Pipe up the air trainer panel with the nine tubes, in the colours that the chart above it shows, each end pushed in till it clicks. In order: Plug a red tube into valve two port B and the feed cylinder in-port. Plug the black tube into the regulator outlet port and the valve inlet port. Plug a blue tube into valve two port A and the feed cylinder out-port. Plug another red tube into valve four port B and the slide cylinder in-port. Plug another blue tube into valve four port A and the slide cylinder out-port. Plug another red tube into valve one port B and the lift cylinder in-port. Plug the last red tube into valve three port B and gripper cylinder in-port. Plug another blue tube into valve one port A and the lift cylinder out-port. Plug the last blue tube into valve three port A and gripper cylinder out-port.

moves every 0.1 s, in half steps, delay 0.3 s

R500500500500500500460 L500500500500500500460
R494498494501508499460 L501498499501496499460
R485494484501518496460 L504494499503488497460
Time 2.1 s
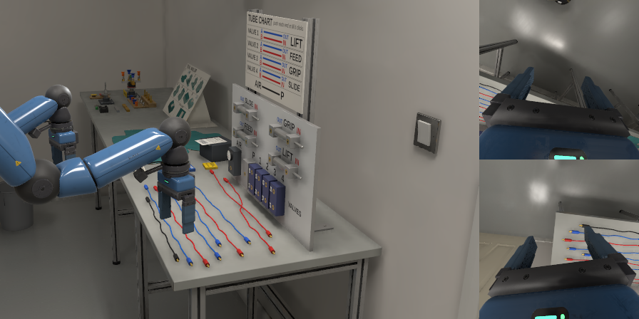C518 R465646566500600500438500578094e397605528 L368647658500600500438500578094e311613608

R476494473503530492460 L507492499507480496460
R470492465503540489460 L507492499510474496460
R465490461503546486460 L509490497510472493460
R464490460503548486500 L510490499510470493469
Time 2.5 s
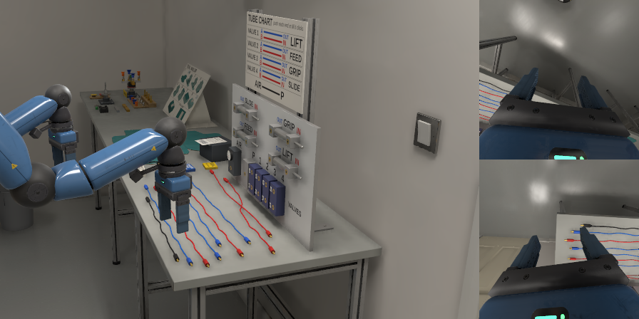C518 R463646564502600501446501584071e395607526 L369646658501600502433500574071e311614608

R464492460504546487500 L510490499511470495500
R465492458504546487500 L510490499511470495500
R465490458504548487500 L510490499510470493500
R464490457503548489500 L510490499510470493500
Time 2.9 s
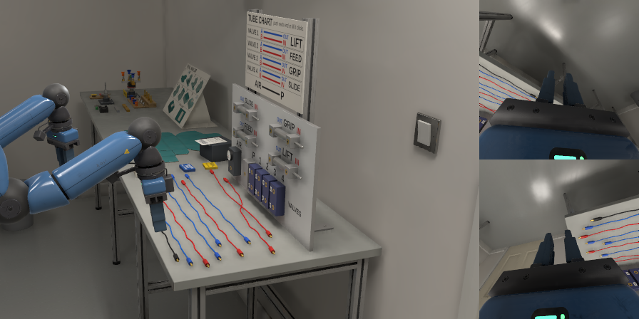C518 R455644555513599501479502598024e383613519 L371644658504599511418497558018e310614606

R464492457503546489500 L508490500510470493500
R464490457503548486500 L510488499510470493500
R464490457503548486500 L509488497511470495500
R464490457504546487500 L507490499511470495500
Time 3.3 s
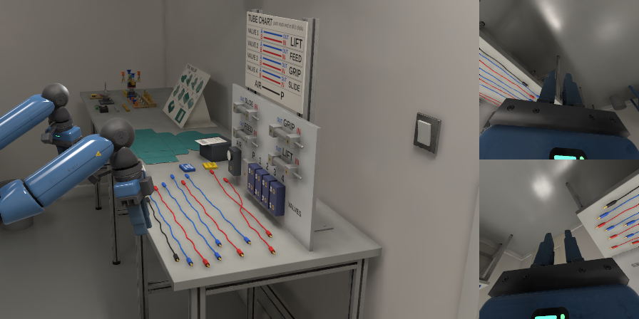C518 R447642546523597498515499599024e371617513 L373642658505598520407498537018e310615604

R464490457504546487500 L508490500510470493500
R463490458502548487500 L508490500510470493500
R463492458502548487500 L509490497510472493500
R465492458504546487500 L507490499510472493500
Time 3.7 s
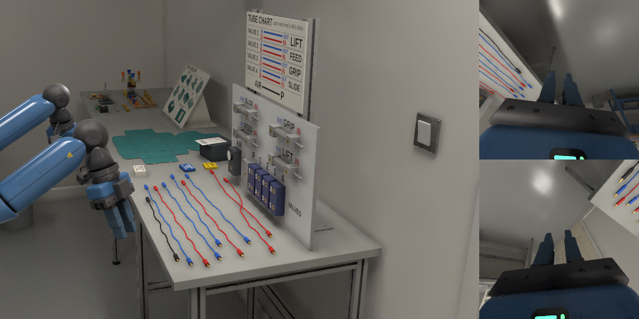C518 R439639536531595491549492587024e359619506 L375640657504596529401500514018e310615602

R470492463504538490500 L507490499510474496500
R475494471502530493500 L504492499507480496500
R486496483500518494500 L503496500504490496500
R494498494500508497500 L501498501501496499500
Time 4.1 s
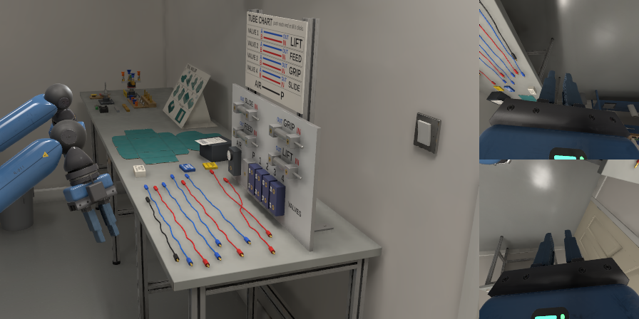C518 R431637527535592482575484564024e350618501 L377637657502593537400505492018e311615601

L500500500
hold
hold
B501501500
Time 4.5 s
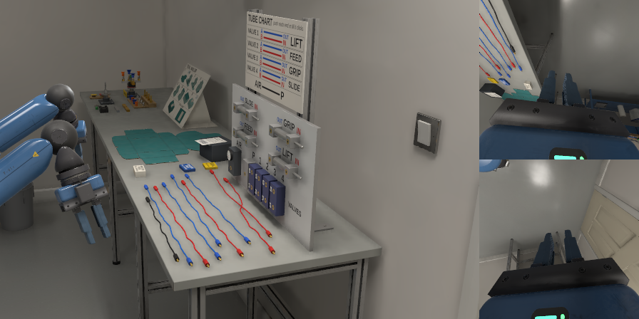C518 R428637523536591478582480554024e346618498 L378637657500592540401507484018e312615601

B504502498
B507504496
B511506495
B515508494
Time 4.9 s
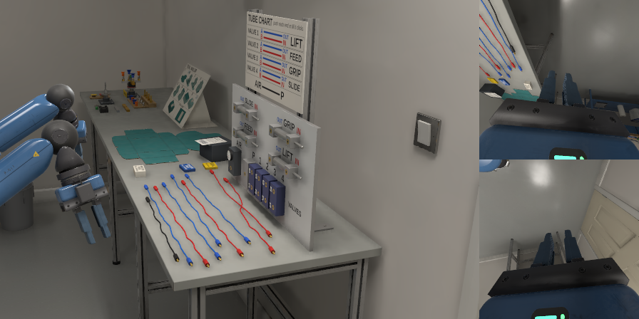C518 R428637524536591478582481554024e346618499 L378637657500592540401507485018e312615601

B518510492
B521512491
B524513489
B527514488
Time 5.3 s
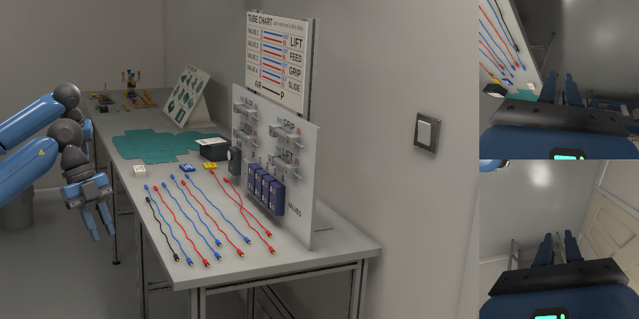C518 R431637527536591478583481553024e348618503 L382637662501592540401507486018e315615606

B529516487
B532517486
B534518484
B536520483
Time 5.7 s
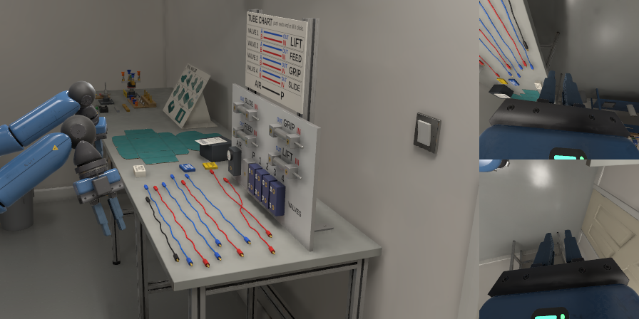C518 R435637535535591477584481550024e351618512 L392637670502592540401507490018e322615616

B538521483
B539521483
B539521483
B539521482
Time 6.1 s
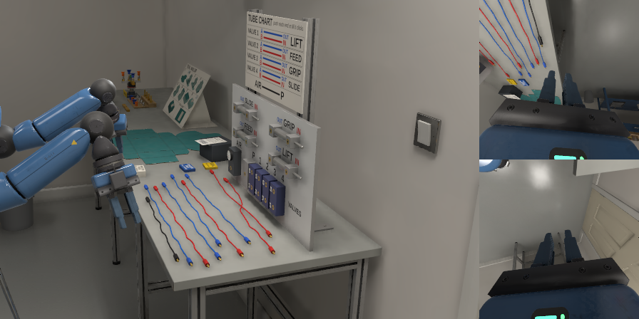C518 R441637543534591475586481546024e357618526 L404637681504592540400507494018e333615631

B540521482
B540521482
B539521482
B539521483
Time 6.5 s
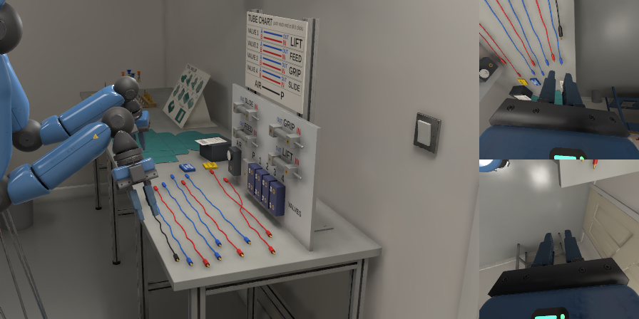C518 R450637554532591473589481542024e365618541 L420637694506592539400507499018e347615648

B538520484
B536519484
B533518484
B532518485
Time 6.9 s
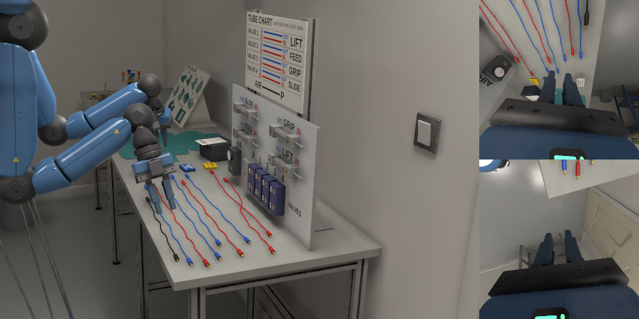C518 R460637566531591471591481536024e373618556 L439637707509592539400507506018e361615663

B530516487
B527515488
B523513489
B521512491
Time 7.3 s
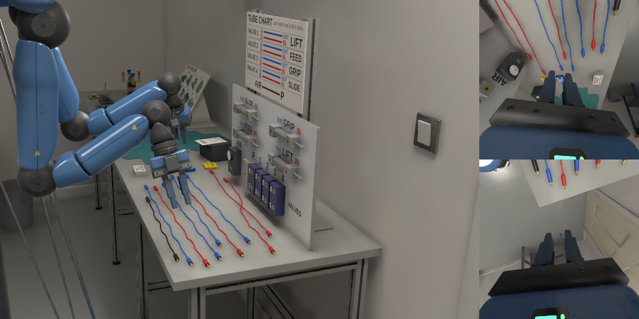C518 R468637574529591470593481532024e381618569 L454637716510592538401507510018e374615677

B518510492
B514508493
B510505495
B507504497
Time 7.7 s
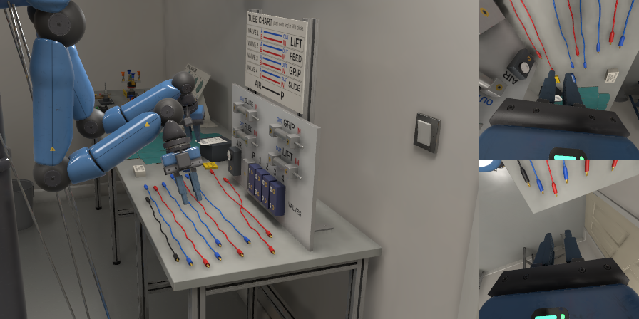C518 R474637580528591469594481529024e387618578 L464637722511592538401507513018e384615686

B504502499
hold
hold
R501500501 L499500501
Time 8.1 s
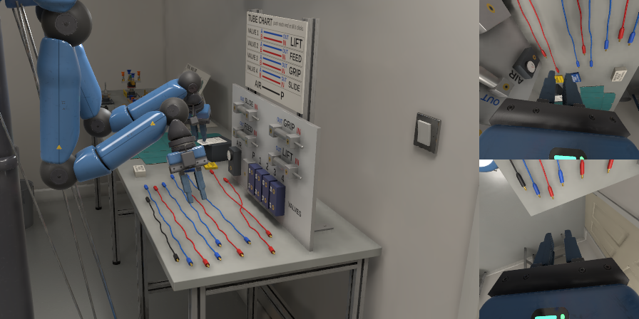C518 R477637581528591468594481528024e390618582 L468637724512592538401507515018e389615690

R515506519499496501500 L498506516500496500500
R533514540500492503500 L498514532499492501500
R553520563499490504500 L499520551500490503500
R564524578499486504500 L497526564499486504500
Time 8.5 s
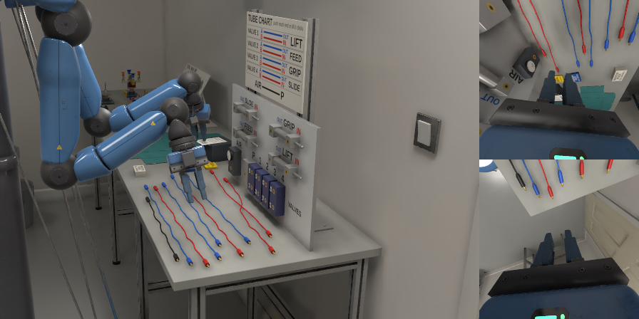C518 R477637582528591469594481528024e391618582 L468637724512592538401507514018e389615690

R569526583499484504500 L496528568499484504500
R569528583499484504500 L495528566500484503500
R569528583499484504500 L495526566500486503500
R569528583500484506500 L495528566500486503500
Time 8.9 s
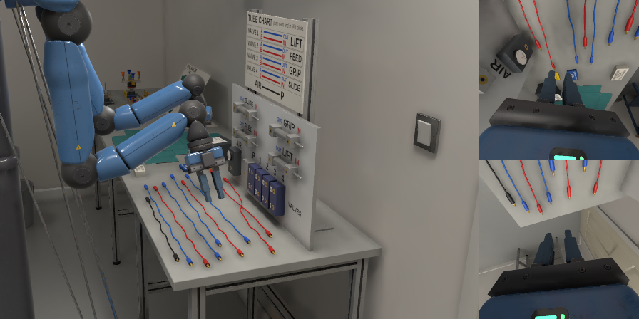C518 R489642596528591470592484537024e402619585 L467642736506592538400505505018e391614693

R569528583500484506500 L496530568500484503500
R568530582500484503500 L497532566500486503500
R561538569500488503500 L503538555500488503500
R553548552500490503500 L509548541500492503500
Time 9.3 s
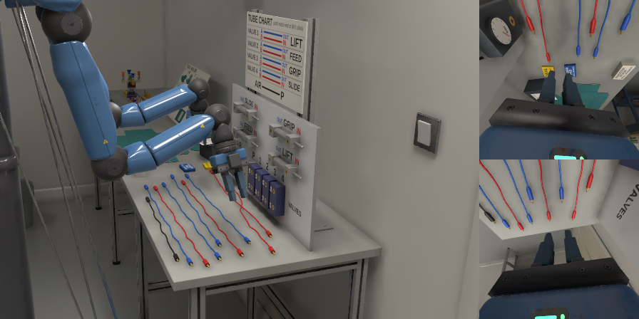C518 R505648615527592471587489547024e419616594 L466649751499593538400502493018e394612698

R543558533 L518556527500496500500
R535564519 L524560516
R525556512 L522554509
R517542506 L517542506
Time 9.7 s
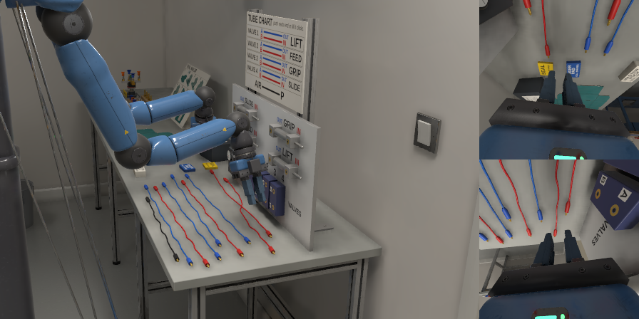C518 R517658629527592472583492555024e432611603 L468659763494593537401499485018e400609704

R510526502 L511524503
R506512500 L504510499
L501502499
hold
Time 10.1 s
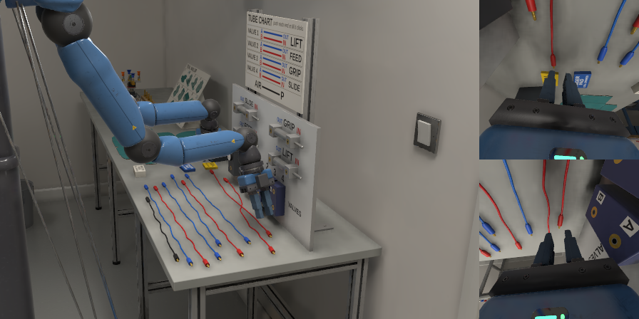C518 R522669632527592473583492555024e438608607 L472669765494593537401500485018e405605707

hold
R500500500
hold
hold
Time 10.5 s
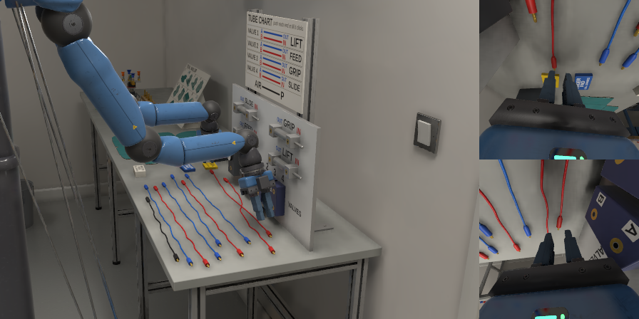C518 R523670632527592473583491555024e438607607 L472671765494593537401500485018e405605707

R504508501492502494500 L506508503511494503500
R508516500483504488500 L511516506521490505500
R510522502479506487500 L517522506525490506500
R510526502478506485500 L514526506525490506500
R507528502485504490500 L510526504518492502500
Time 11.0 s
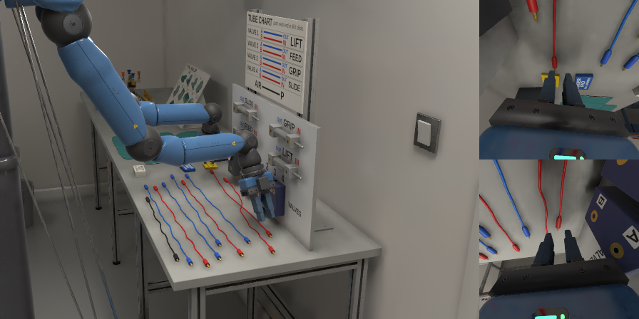C518 R524672632530590469583491554024e439607608 L473672766492590542402500482018e406604707

R503526500492502494500 L504526501508496500500
R500526500 L501528499504500501500
R501526499 L501526499
R501516499 L500516497
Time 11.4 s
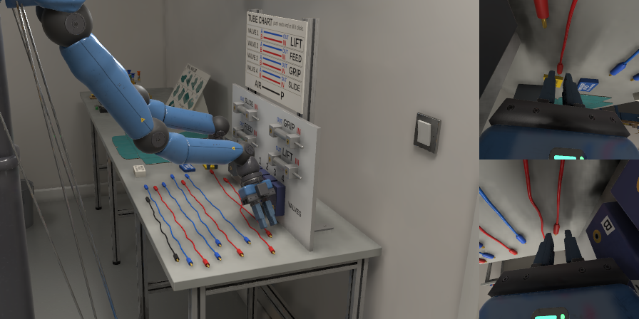C518 R526678632536582456585491552024e442603614 L476678767486583554403500475018e415599707

hold
hold
hold
R500502497501500501476 L500500497501500501482
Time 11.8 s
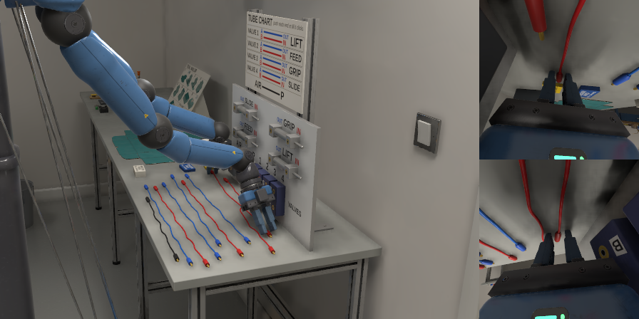C518 R526682632536581455585491552024e445601616 L476682767486582555403500475018e420594709

hold
hold
R500502500 L503500497
hold
hold
